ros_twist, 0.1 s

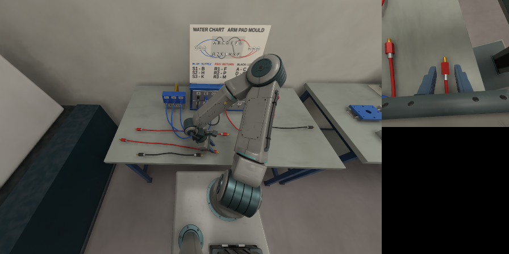R 321 23 860, -10 -57 -82, -98 17 0, 33. Base. Head 0 55. Camera -5 150 1539, 57 0 -82, 0 -100 0

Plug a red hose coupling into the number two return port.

twist: {linear: {x: 0.005, y: -0.019, z: -0.086}, angular: {x: 0.00, y: 0.00, z: -0.04}}
gripper: {position: 0.033}
cmd_vel: {linear: {x: 0.000, y: 0.000}, angular: {z: 0.00}}
head: {pan: 0.00, tilt: 0.00}
